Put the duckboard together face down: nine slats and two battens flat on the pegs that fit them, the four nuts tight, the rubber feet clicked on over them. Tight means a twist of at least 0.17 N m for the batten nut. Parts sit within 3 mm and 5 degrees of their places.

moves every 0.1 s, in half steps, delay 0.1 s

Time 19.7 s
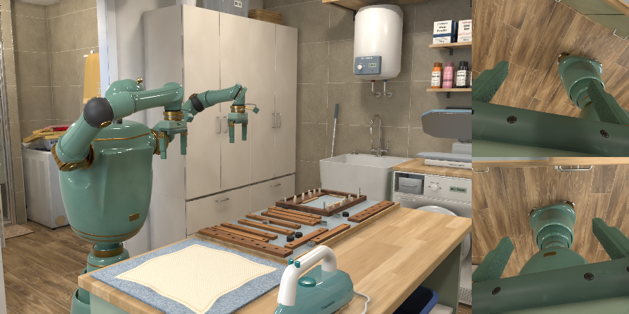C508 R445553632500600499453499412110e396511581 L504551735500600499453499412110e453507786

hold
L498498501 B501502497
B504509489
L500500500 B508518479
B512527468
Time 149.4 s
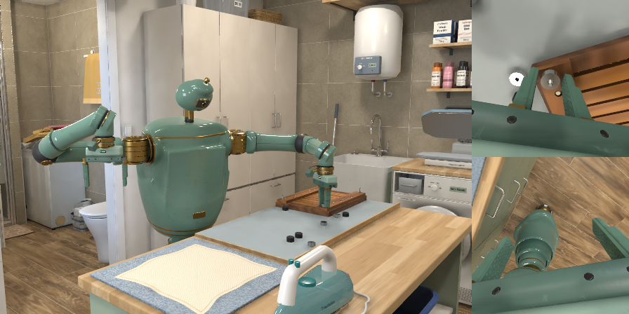C508 R394573598500600500400500491110e334547625 L590610671500600499468500595033e579554743

L500500500501380502500
L500500500501380502500
L498500501500380500500
L500498500500380500500e500482500
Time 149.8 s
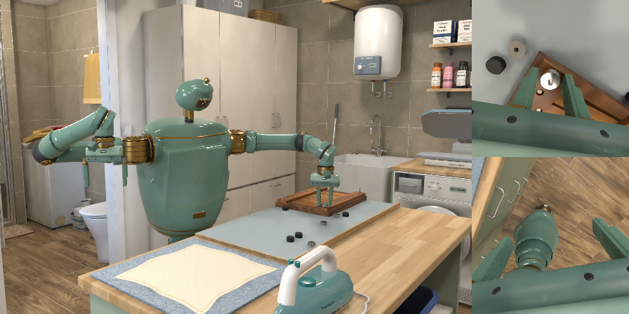C508 R394573598500600500400500491110e334547625 L590610671499600500403499525033e579552743

L500498500500378500500
L500498500500378500500
L499500503500380500500
L501500502500380500500
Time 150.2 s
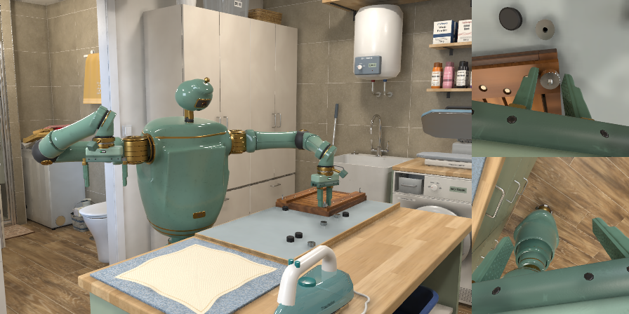C508 R394573598500600500400500491110e334547625 L590610671500600499420499440033e579549743

L500500500501380502500
L500498500501380502500
L500498500500384500500
L498498501499408498500
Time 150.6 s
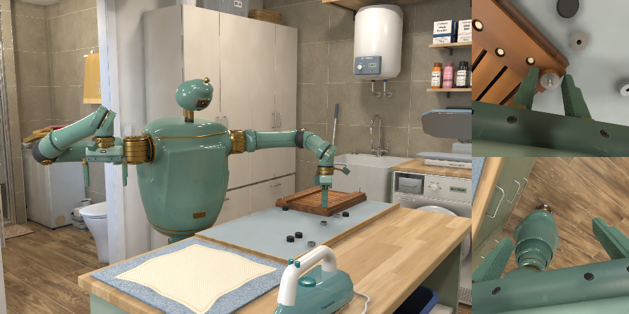C508 R394573598500600500400500491110e334547625 L590610671499600500496500400033e579548743

L498500501500438500467
L500500500500470500500
L500498500500490500500
hold
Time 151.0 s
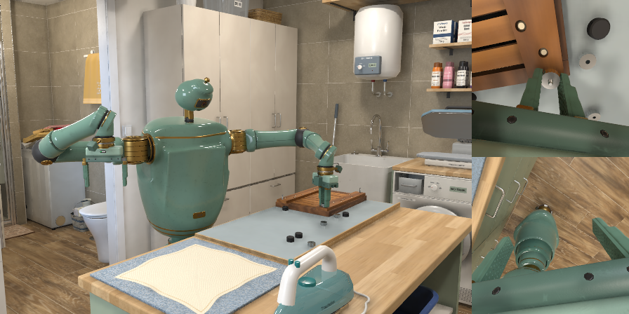C508 R394573598500600500400500491110e334547625 L590610671499600499543500410023e579547743

L500498500500506500500
L500498500500536500500
L500500500500570500500
L500500500500596500500e500500500
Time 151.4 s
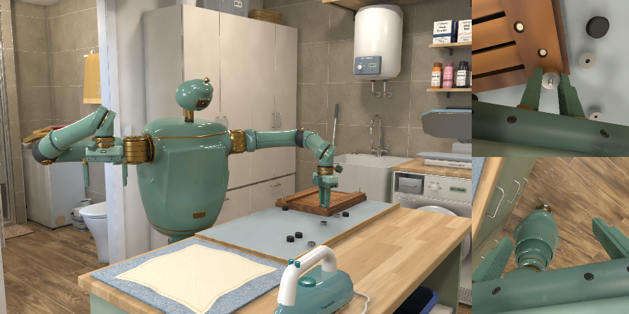C508 R394573598500600500400500491110e334547625 L590610671499600500535500406022e579547743

L500500500500612500500
L500500500500618500500
L500500500498620501500
L500500500498620501500
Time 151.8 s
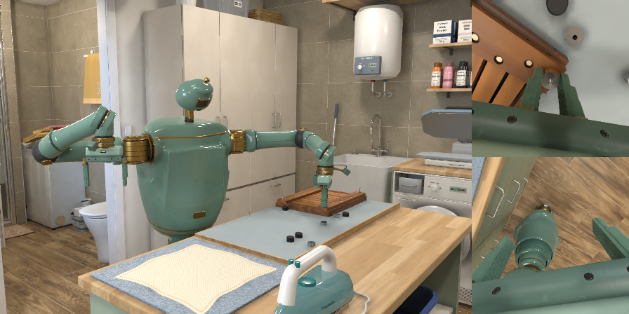C508 R394573598500600500400500491110e334547625 L590610671499600500459500409022e579548743

L500500500500620500500
L500500500500622500500
L500500500500622500500
L500500500500620500500
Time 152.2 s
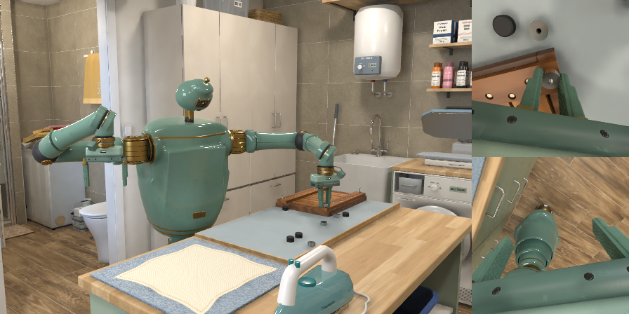C508 R394573598500600500400500491110e334547625 L590610671499600500403499474022e579551743

L500500500500620500500
L498500501500620500500e500504500
L497500499500620500500
L498500501500622500500
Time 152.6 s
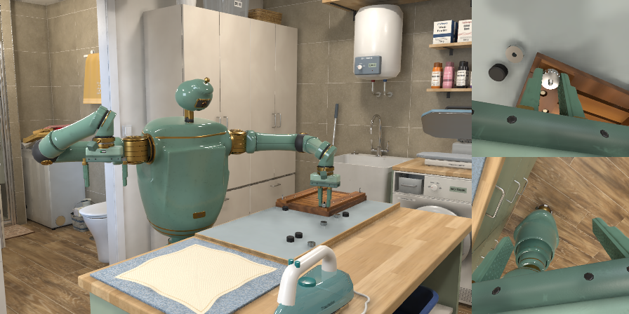C508 R394573598500600500400500491110e334547625 L590610671500600500419500558022e579553743

L498500501501622502500
L498500501501620502500
L498500501500620500500
L498500501500622500500
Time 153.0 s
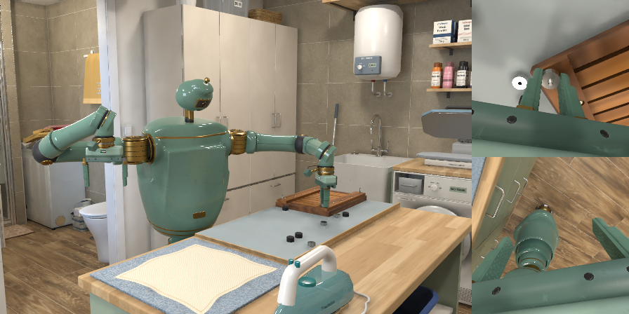C508 R394573598500600500400500491110e334547625 L590610671500600500494500600022e579555743

L498500501500622500500
L498500501500620500500
L498500501500620500500e500504500
L498500501500620500500
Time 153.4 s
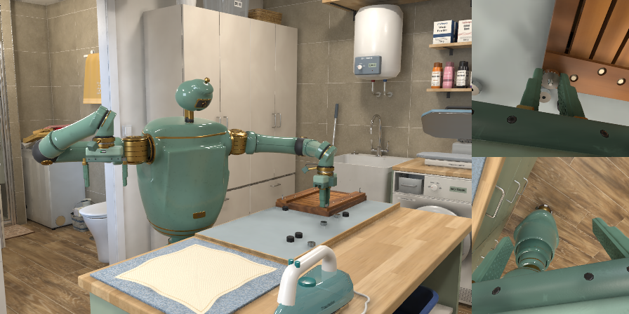C508 R394573598500600500400500491110e334547625 L590610671500600500574500568022e578558743

L499500503500618500500
L499500503500606500500
L499500503500586500500
L499500503500552500500
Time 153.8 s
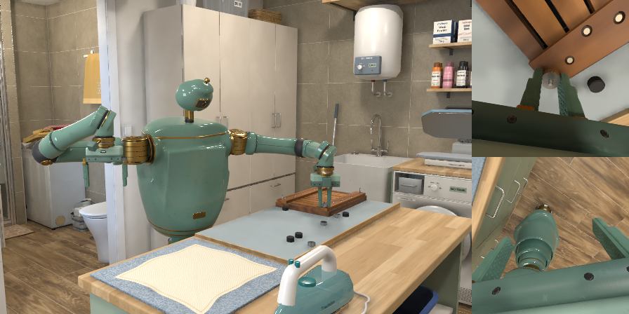C508 R394573598500600500400500491110e334547625 L590610671500600499599500490022e578559743

hold
hold
hold
L501500502500500500514
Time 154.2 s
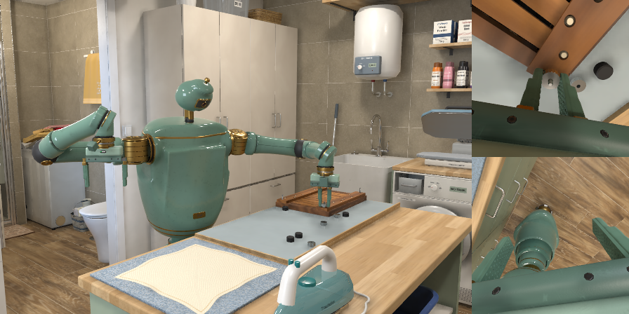C508 R394573598500600500400500491110e334547625 L590610671500600499594500467022e578560743

L501500502500500500511
L501500502500498500500
hold
L500498500500488500500
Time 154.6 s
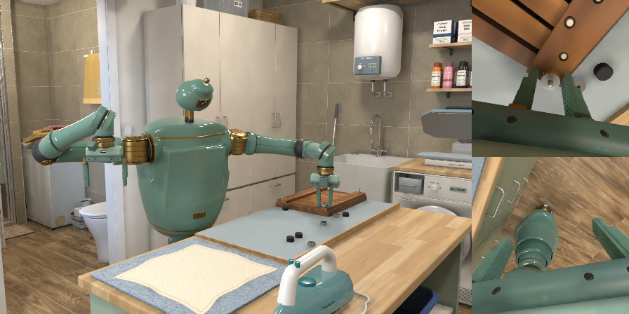C508 R394573598500600500400500491110e334547625 L590610671499600499595500467033e578560743

L498498501500472500500
L498498501500444500500
L500498500500410500500
L500498500500386500500
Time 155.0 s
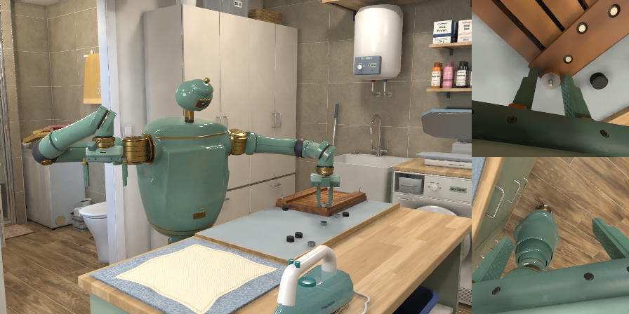C508 R394573598500600500400500491110e334547625 L590610671499600499600500497033e578559743

L500498500500380500500
L499500503500380500500
L498500501500380500500e502484499
L500500500500378500500
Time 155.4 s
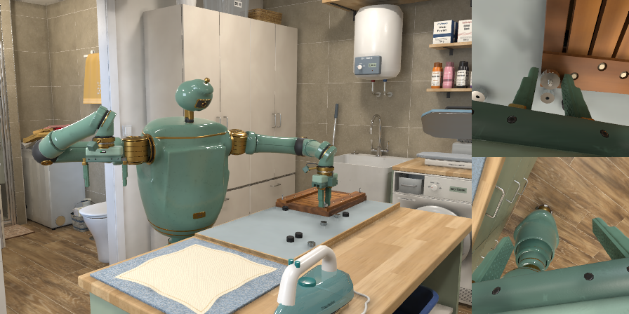C508 R394573598500600500400500491110e334547625 L590610671499600499566501575033e578558743

L500498500500378500500
L501498502500380500500
L499498503500380500500
L500498500500380500500
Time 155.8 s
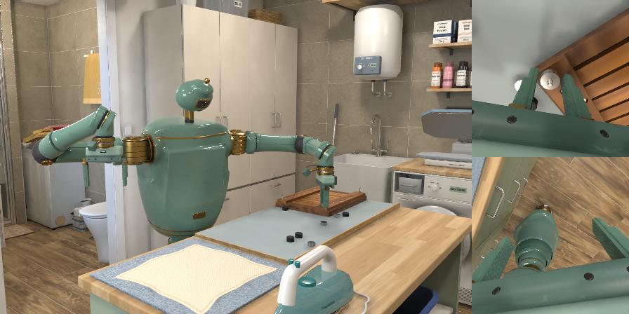C508 R394573598500600500400500491110e334547625 L590610671500600499484501599033e579555743

L500500500501380502500
L500500500501380502500
L498500501500380500500e501484496
L498498501500380500500
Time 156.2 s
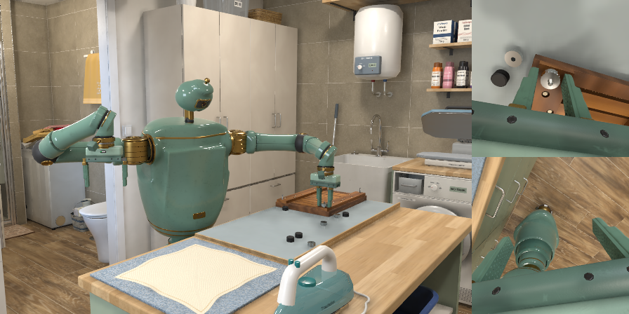C508 R394573598500600500400500491110e334547625 L590610671499600499413500550033e579553743

L500498500500380500500
L500500500501378502500
L500500500501378502500
L500500500500380500500
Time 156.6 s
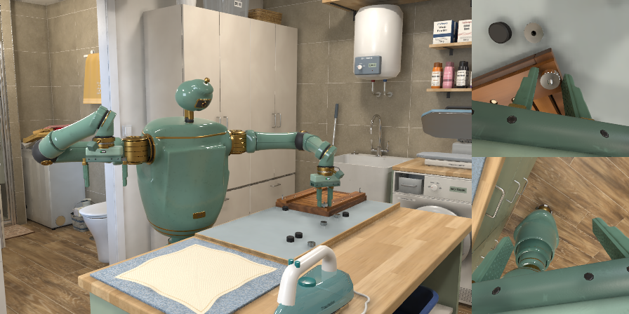C508 R394573598500600500400500491110e334547625 L590610671499600499407499464033e579551743

L500498500500380500500
L499498503500400500500
L501498502500434500500
L500500500500468500467
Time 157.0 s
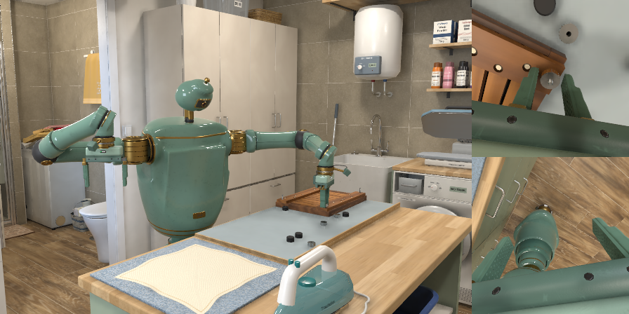C508 R394573598500600500400500491110e334547625 L590610671500600499459499409033e579549743

L500500500500488500500
hold
hold
L498500501500516500500
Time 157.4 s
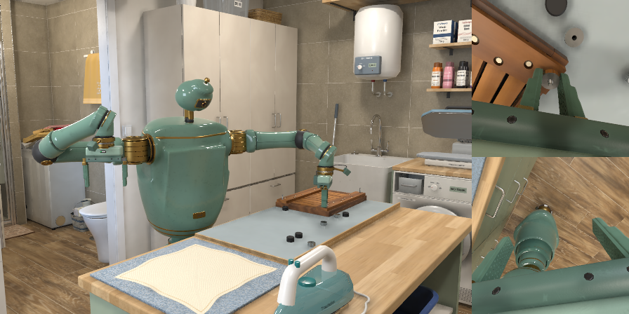C508 R394573598500600500400500491110e334547625 L590610671499600499468499405022e579549743

L498500501500544500500e500496500
L498500501500574500500
L498500501500600500500
L498500501500616500500
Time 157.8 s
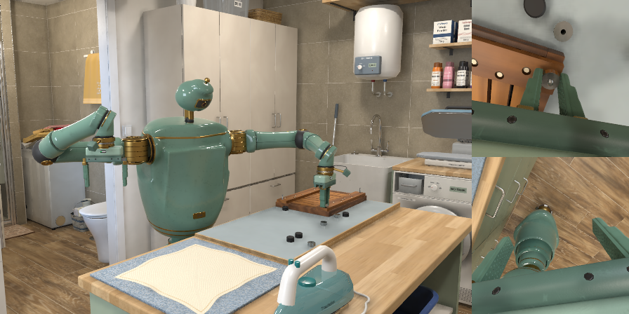C508 R394573598500600500400500491110e334547625 L590610671499600499442499419022e579549743

L498500501500620500500
L498500501500620500500
L498500501500620500500
L498500501500620500500
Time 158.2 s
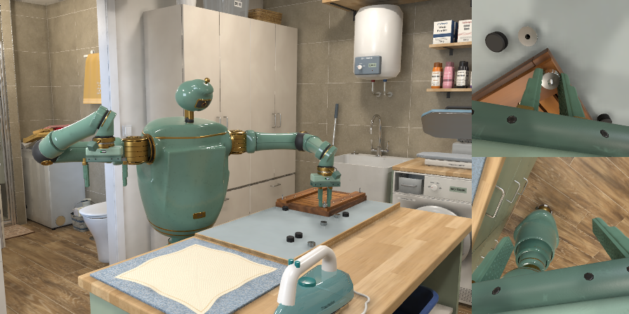C508 R394573598500600500400500491110e334547625 L590610671499600500400499503022e579551743

L498500501500622500500
L498500501500622500500e500504500
L498500501500620500500
L498500501500620500500
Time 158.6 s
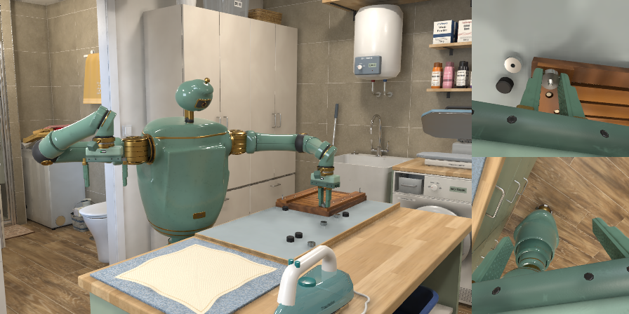C508 R394573598500600500400500491110e334547625 L590610671499600500431500572022e579553743

L498500501500620500500
L498500501500620500500
L498500501500622500500
L498500501500622500500
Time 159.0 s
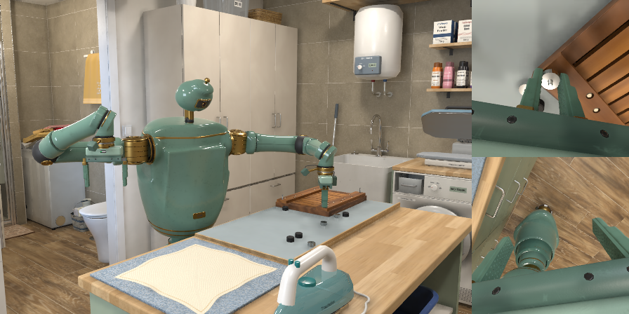C508 R394573598500600500400500491110e334547625 L590610671500600500512500599022e579555743

L498500501500620500500
L500500500500620500500
L500500500500620500500e500504500
L500500500500610500500
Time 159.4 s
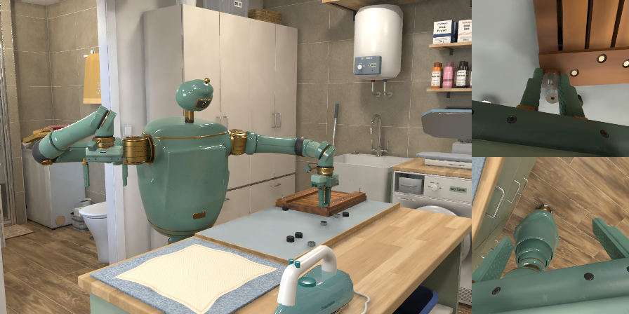C508 R394573598500600500400500491110e334547625 L590610671500600500584500554022e578558743

L500500500500592500500
L498500501500562500500
L498500501500532500500
hold
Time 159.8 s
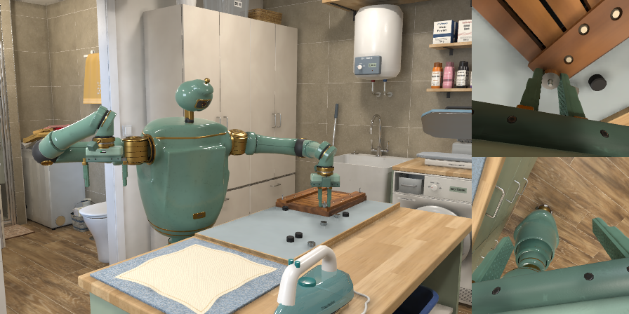C508 R394573598500600500400500491110e334547625 L590610671500600499600500491023e578559743

hold
L498500501501504502515
L498500501501504502510
L500500500500498500500
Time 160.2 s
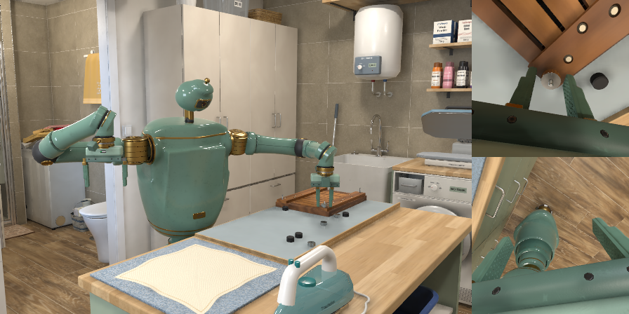C508 R394573598500600500400500491110e334547625 L590610671499600500599501488038e578559743

L500498500500474500500
L500498500500448500500
L500498500500416500500
L501498502500398500500
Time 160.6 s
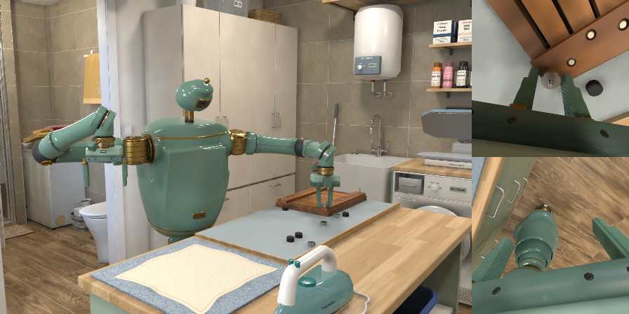C508 R394573598500600500400500491110e334547625 L590610671499600500599501514033e578559743

L501498502500418500500
L500500500500452500467
L500500500500480500500
hold
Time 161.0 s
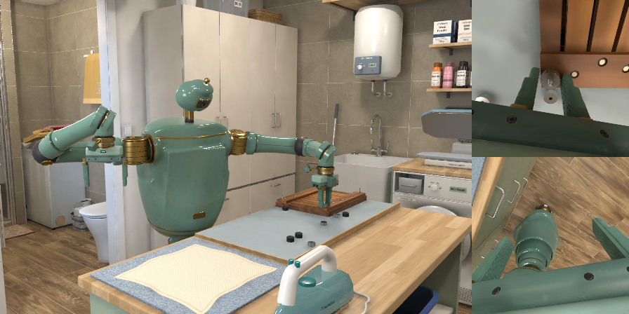C508 R394573598500600500400500491110e334547625 L590610671499600500579501561023e578558743

hold
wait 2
L498498501499522498500
L498500501499542498500
L498500501500550500500
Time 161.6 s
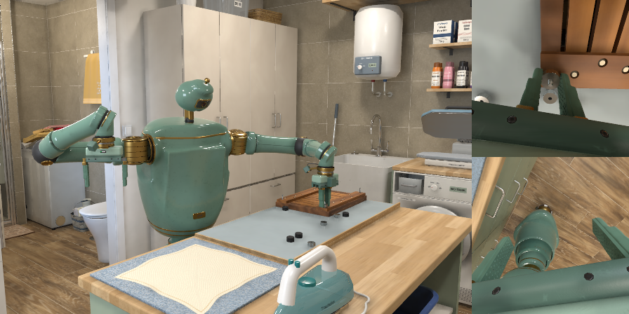C508 R394573598500600500400500491110e334547625 L590610671499600499579501561023e578558743

L500500500500546500500
L500500500500530500500
hold
hold
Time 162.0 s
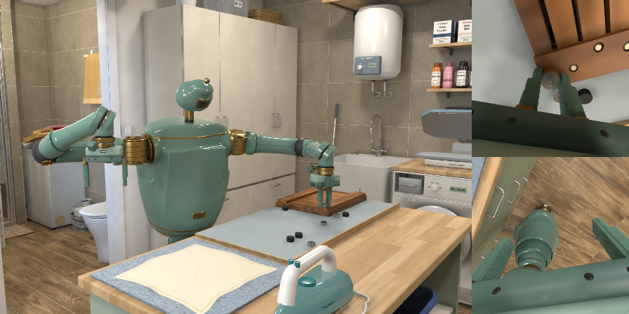C508 R394573598500600500400500491110e334547625 L590610671500600499595500532024e578559743

L500500500500500500515
L500500500500500500511
hold
hold
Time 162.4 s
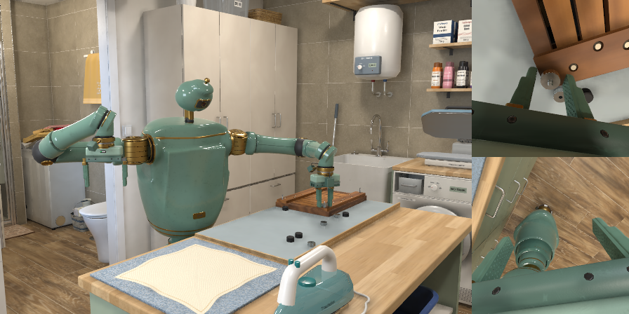C508 R394573598500600500400500491110e334547625 L590610671500600499595500531037e578559743

L498494501
L497472497500496500500
L496452489500484500500
L492456463500450500500
